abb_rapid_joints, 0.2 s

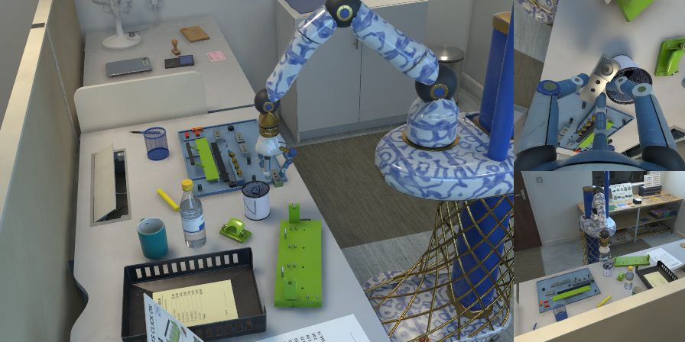R joints 18 43 5 103 -8 35 -9, 510 -113 124, -1 -1 -100, 100 2 -1, 25, tips 0 -26 147, 13 11 145, -14 11 144. Torso joints 594. Base. Camera 826 1358 1106, -15 -83 -54, -97 22 -6
MoveAbsJ [17.9,43.4,5.4,103.0,-7.6,34.7,-8.5], vmax, fine, tool0;
g_MoveTo 24.8;
Set_thumb [0.0,-25.9,147.1];
Set_index [12.9,11.3,144.8];
Set_middle [-14.1,11.4,144.5];
Set_torso [593.5];
Set_base [0.0,0.0,0.0];

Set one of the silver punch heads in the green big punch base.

MoveAbsJ [12.6,43.3,7.8,103.4,-10.0,35.1,-10.4], vmax, fine, tool0;
g_MoveTo 9.9;
Set_thumb [0.0,-14.9,142.9];
Set_index [7.9,4.4,141.8];
Set_middle [-9.5,5.2,141.6];
Set_base [0.0,0.1,0.0];
